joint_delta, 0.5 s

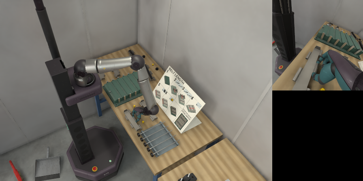R joints 31 80 -23 80 -140 -70 22, 309 -242 14, -31 -1 -95, -1 100 0, 18, tips 15 23 124, 15 68 124, 6 44 71, -10 40 63, -21 39 57. Torso joints 882. Base. Camera -182 -1120 1488, 32 57 -75, 87 -49 1

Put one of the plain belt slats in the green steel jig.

R505458498544483498491485t503522495i503483495m500500495r500500495l500501497 B500500500
